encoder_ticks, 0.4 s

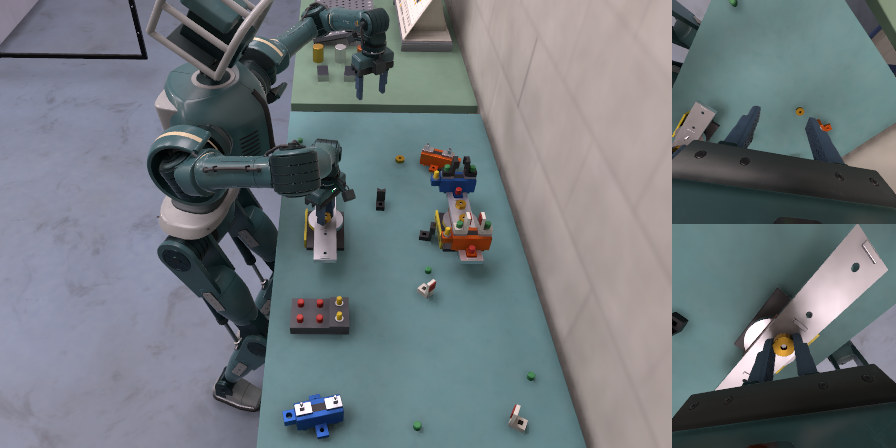R joints 117 18 -121 125 -79 58 118, 310 -49 85, -1 1 -100, -37 -93 0, 25. L joints 89 78 -65 122 -77 110 -1, 342 339 229, 1 0 -100, 74 68 0, 64. Torso joints 405. Base. Camera 581 -1073 1110, -16 69 -70, 97 24 2
3374,2253,675,3466,1151,2712,3394,25,3061,2934,1311,3433,1171,3300,2033,64,405,0,0,2048

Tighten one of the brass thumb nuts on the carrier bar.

3400,2237,653,3464,1166,2689,3804,0,3061,2933,1311,3433,1171,3300,2033,64,405,0,0,2048
